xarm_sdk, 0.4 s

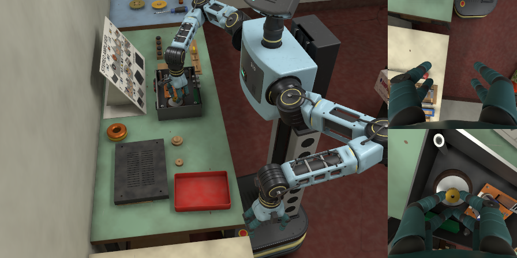R 328 -266 889, 0 0 -100, 32 -95 0, 20, tips 18 -17 130, 19 19 131, -19 7 127, -19 -7 127. L 246 480 1001, 0 0 -100, -100 2 0, 76, tips 19 46 131, 19 -46 131, -19 -46 131, -19 46 132. Base. Camera 561 986 2030, -16 -67 -73, -96 27 -4
right.set_servo_cartesian([327.9, -266.2, 889.3, -179.9, -0.1, 18.9])
right.set_gripper_position(149)
right.move_thumb(18.4, -17.2, 130.2)
right.move_index(18.6, 18.6, 130.9)
right.move_middle(-18.6, 7.4, 127.4)
right.move_ring(-18.6, -7.1, 127.4)
left.set_servo_cartesian([245.8, 479.5, 1000.8, 180.0, 0.2, -91.4])
left.set_gripper_position(576)
left.move_thumb(18.8, 46.2, 131.1)
left.move_index(18.6, -45.7, 131.1)
left.move_middle(-18.6, -46.4, 130.9)
left.move_ring(-18.6, 45.6, 131.5)
base.move(0.0, 0.0, 0.0)

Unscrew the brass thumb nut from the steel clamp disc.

right.set_servo_cartesian([343.0, -278.2, 890.0, -179.9, 0.1, 81.9])
right.set_gripper_position(35)
right.move_thumb(18.4, -9.6, 127.5)
right.move_index(18.6, 5.0, 126.1)
right.move_middle(-18.6, 6.2, 127.1)
right.move_ring(-18.6, -6.2, 127.1)
left.set_servo_cartesian([246.1, 479.6, 1000.7, 180.0, 0.2, -91.4])
left.set_gripper_position(574)
left.move_thumb(18.8, 45.7, 130.5)
left.move_index(18.6, -45.9, 131.1)
left.move_middle(-18.6, -46.2, 130.5)
left.move_ring(-18.6, 45.7, 131.9)
base.move(0.0, -0.1, 0.0)
